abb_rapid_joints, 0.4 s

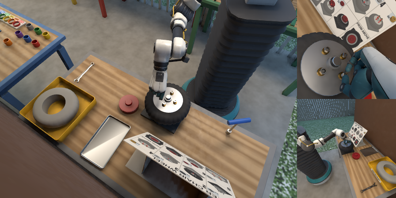R joints 9 37 92 35 -66 2, 481 -449 131, -4 -1 -100, 100 -1 -4, 2, tips 17 34 107, 19 57 107, 7 44 64, -10 42 58, -22 41 52. Torso joints 462. Base. Camera 961 -440 887, -51 -7 -86, -13 99 -1
MoveAbsJ [9.3,37.2,91.6,35.3,-66.1,1.7], vmax, fine, tool0;
g_MoveTo 2.2;
Set_thumb [17.3,33.5,106.9];
Set_index [18.8,57.2,107.4];
Set_middle [6.5,44.4,64.4];
Set_ring [-10.1,41.8,57.6];
Set_little [-21.6,41.1,52.4];
Set_torso [462.3];
Set_base [0.0,0.0,0.0];

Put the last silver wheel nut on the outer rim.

MoveAbsJ [15.1,33.3,87.9,30.1,-75.4,-1.4], vmax, fine, tool0;
g_MoveTo 0.2;
Set_thumb [17.6,37.6,105.0];
Set_index [19.4,54.0,106.3];
Set_middle [6.5,44.4,64.3];
Set_ring [-10.5,41.3,58.1];
Set_little [-21.1,40.7,52.8];
